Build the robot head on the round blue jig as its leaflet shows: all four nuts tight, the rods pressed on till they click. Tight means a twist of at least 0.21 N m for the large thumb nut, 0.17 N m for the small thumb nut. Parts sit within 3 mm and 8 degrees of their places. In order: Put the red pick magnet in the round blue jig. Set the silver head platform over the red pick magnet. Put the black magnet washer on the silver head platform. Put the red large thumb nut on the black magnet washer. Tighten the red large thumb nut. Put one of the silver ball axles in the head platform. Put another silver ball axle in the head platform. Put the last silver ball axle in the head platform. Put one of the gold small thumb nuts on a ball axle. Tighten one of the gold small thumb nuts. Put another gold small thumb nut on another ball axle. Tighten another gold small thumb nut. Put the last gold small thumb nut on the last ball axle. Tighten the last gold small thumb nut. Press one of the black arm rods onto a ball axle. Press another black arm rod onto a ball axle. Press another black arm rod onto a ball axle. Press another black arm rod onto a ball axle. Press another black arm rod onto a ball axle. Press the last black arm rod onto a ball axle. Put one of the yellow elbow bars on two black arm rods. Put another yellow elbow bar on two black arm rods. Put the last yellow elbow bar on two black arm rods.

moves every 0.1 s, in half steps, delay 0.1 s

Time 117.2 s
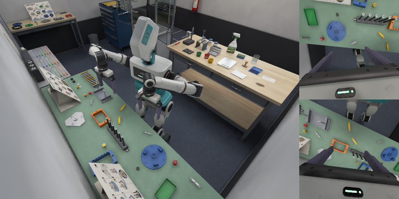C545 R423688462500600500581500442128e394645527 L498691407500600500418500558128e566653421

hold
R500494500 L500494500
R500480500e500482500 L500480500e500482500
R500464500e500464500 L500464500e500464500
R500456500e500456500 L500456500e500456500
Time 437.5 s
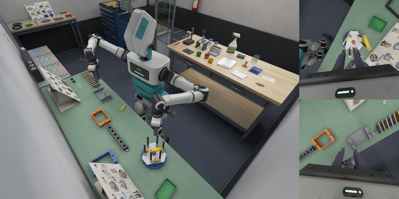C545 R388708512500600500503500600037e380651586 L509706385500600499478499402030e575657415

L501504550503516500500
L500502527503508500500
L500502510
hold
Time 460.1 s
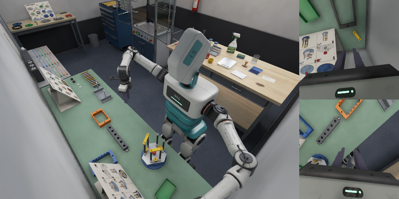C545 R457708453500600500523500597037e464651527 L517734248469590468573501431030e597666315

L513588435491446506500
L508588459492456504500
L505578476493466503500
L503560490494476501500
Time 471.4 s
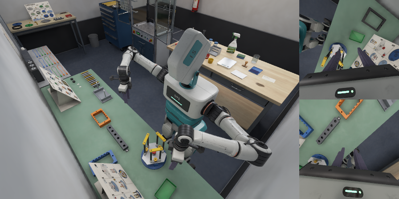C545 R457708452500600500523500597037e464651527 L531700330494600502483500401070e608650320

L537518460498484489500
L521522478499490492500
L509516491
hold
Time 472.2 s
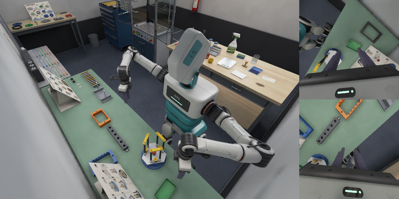C545 R457708452500600500523500597037e464651527 L536704324500600500491500400070e610651320

hold
hold
hold
hold
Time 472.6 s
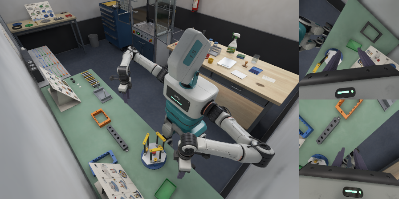C545 R457708453500600500523500597037e464651527 L536704324500600500491500400070e610651320

done
